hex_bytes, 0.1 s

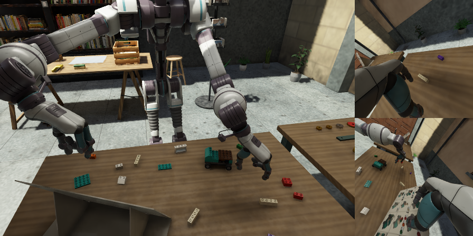R -302 405 483, -1 100 0, 96 0 -26, 26, tips 22 26 153, 22 90 155, 9 54 92. L 294 613 603, 3 100 7, -85 -2 53, 52, tips 21 -9 153, 21 -107 155, 9 -54 93. Base. Camera 723, 0 52 86, 100 1 0

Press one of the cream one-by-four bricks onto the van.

800800800800800800C928008008008008008008008008008786F181C7F68416A68F3800800800800800800800800800800800800
